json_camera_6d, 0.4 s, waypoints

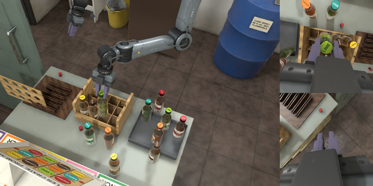R -391 -344 1489, -40 70 59, -52 -70 49, 15. L -180 4 1229, -19 81 55, -92 -34 18, 29. Base. Camera 2134, 6 -60 -80
{"right": {"position": [-0.391, -0.344, 1.489], "rotation": [-0.756, 0.112, -0.645, -0.520, -0.701, 0.488], "gripper": 0.015}, "left": {"position": [-0.180, 0.004, 1.229], "rotation": [-0.332, 0.476, -0.814, -0.924, -0.338, 0.180], "gripper": 0.029}, "base": [0.000, 0.000, 0.000]}

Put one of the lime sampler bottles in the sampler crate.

{"right": {"position": [-0.391, -0.344, 1.489], "rotation": [-0.756, 0.112, -0.645, -0.520, -0.701, 0.488], "gripper": 0.015}, "left": {"position": [-0.182, 0.036, 1.270], "rotation": [-0.333, 0.477, -0.813, -0.924, -0.337, 0.181], "gripper": 0.018}, "base": [0.000, 0.000, 0.000]}
